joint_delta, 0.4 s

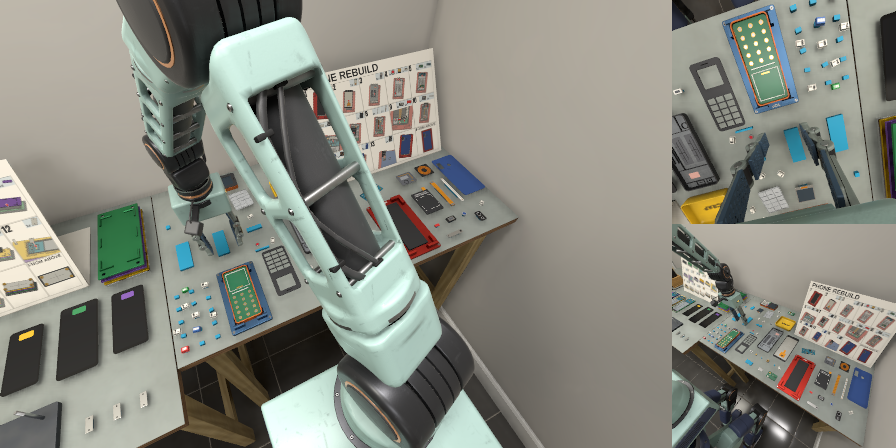R joints -18 31 1 110 -2 37 23, 477 150 65, 4 0 -100, 4 100 0, 56. Torso joints 330. Base. Camera -13 101 660, 55 -28 -78, -45 -89 0

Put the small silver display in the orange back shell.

R527580501352507573474497 B500500500
